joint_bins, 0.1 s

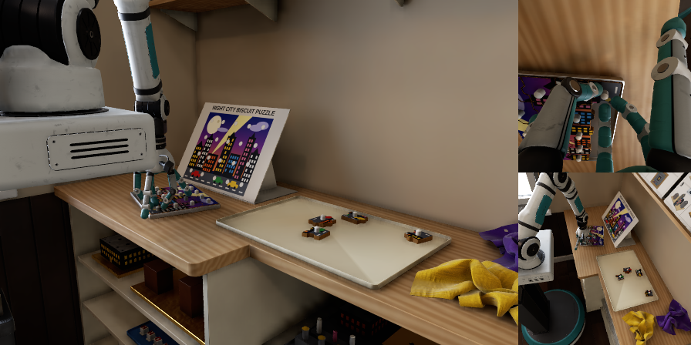R joints -49 45 113 0 22 -71, 364 354 34, 0 0 -100, -50 86 0, 19, tips 0 -18 146, 100 -32 140, 10 14 146, -10 14 145, -101 -33 139. Torso joints 776. Base. Camera -81 -649 371, 60 77 -23, 79 -62 0

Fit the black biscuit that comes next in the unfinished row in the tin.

130 124 129 128 132 128 39 128 128 128 126 128 129 128 128 128 128 128 128 128 128 128 128 128 128 128
